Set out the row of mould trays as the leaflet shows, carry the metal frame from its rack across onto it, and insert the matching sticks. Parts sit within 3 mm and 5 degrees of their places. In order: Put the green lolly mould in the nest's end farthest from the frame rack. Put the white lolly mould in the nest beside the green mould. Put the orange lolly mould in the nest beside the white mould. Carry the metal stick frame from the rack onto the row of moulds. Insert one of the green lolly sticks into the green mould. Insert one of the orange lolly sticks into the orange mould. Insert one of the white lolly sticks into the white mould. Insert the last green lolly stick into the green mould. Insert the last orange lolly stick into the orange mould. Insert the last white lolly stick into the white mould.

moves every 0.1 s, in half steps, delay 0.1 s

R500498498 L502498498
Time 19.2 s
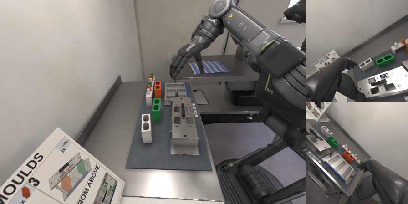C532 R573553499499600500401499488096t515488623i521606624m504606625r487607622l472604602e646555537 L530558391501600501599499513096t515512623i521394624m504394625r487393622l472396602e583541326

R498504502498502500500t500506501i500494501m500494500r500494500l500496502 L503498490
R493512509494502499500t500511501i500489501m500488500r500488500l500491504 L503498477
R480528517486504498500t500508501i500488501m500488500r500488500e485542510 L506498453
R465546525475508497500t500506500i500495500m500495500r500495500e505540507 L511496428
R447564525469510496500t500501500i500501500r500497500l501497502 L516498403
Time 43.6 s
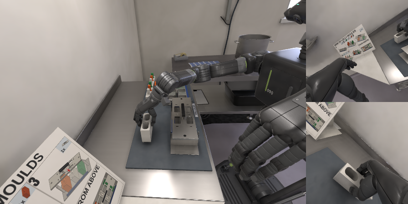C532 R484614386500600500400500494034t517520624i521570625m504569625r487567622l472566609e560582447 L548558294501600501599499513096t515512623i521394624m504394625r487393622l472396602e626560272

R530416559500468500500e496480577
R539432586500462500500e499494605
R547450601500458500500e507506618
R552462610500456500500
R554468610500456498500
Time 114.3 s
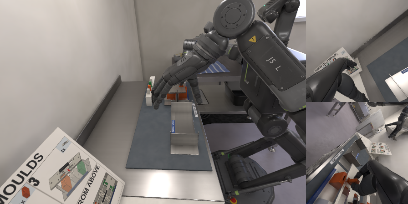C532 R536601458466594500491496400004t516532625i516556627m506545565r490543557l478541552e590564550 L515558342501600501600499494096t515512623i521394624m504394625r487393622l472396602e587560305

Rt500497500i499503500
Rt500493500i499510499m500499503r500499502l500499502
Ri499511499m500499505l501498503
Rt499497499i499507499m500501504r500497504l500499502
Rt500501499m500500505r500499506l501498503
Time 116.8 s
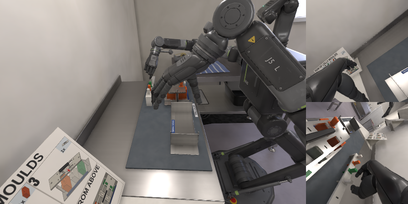C532 R488602490466594501493499400014t515526624i515568626m507544574r490540566l479539559e575569537 L514558342501600501600499494096t515512623i521394624m504394625r487393622l472396602e587560305

R503526503
hold
R503502501
hold
hold
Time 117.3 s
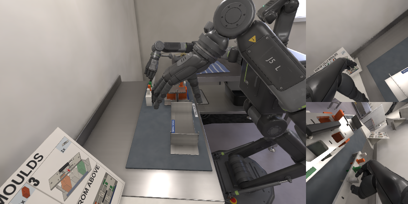C532 R488607490466594502493499400014t515526624i515568626m507544574r490540566l479539559e575572538 L515558342501600501600499494096t515512623i521394624m504394625r487393622l472396602e587560305

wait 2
Rt500505500i501494500
hold
Ri500494500
Rt500504500i500494500
Ri500494500
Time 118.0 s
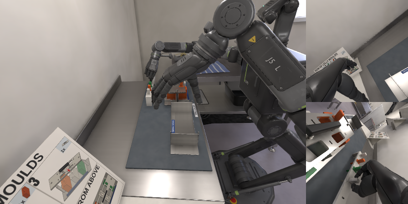C532 R488608490466594502493499400006t515531624i516561626m507544574r490540566l479539559e575572538 L515558342501600501600499494096t515512623i521394624m504394625r487393622l472396602e587560305

Rt500504500i501494500
Rt500504500i501495500
Rt500503499i501495498
Rt500506498i501491497m500500498r500500498l500500498
Rt500507498m500500497r500500497
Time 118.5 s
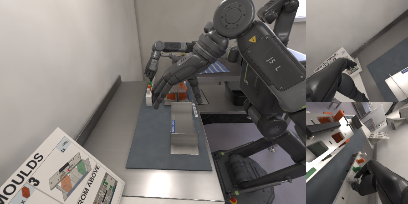C532 R488607490466594502493499400002t515533625i516556626m507544573r490540565l479539559e575572538 L515558342501600501600499494096t515512623i521394624m504394625r487393622l472396602e587560305

R501494502t500509497i501491497m500500497l501500497
R503482501m500500497r500500497
R503466501t501508498m500500497r499500497l501501498e496480495
R503452501m500500497l500500498e496472493
R503434501m500500497r500500497l500500498e494466489
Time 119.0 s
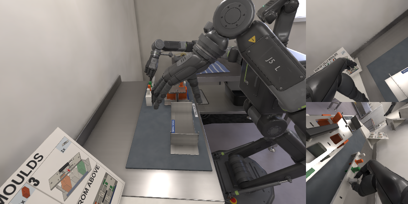C532 R488604490466594502493499400001t515533624i516556626m507544569r490540561l479540555e575571537 L515558342501600501600499494096t515512623i521394624m504394625r487393622l472396602e587560305

R503414501e495460485
R511396501m500500497r500501498l500501498e500452487
R527390498
R548396493
R570404488498500501500r500501499l500501499
